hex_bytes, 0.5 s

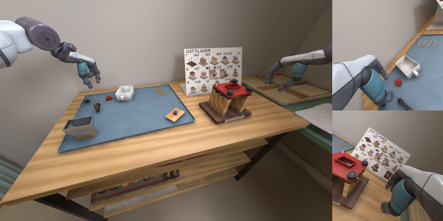R 530 233 500, -6 99 10, -22 -11 97, 45, tips 22 25 153, 29 90 155, 6 91 154. L -391 254 564, 1 100 -1, -13 0 -99, 25, tips 21 -27 153, 22 -89 155, 9 -54 93. Camera 400, 0 62 78, 100 0 0

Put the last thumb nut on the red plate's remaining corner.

7FF7FE8008008008009E48008008008008008008008008003EA80DABE80B7FC69DCAA800800800800800800800800800
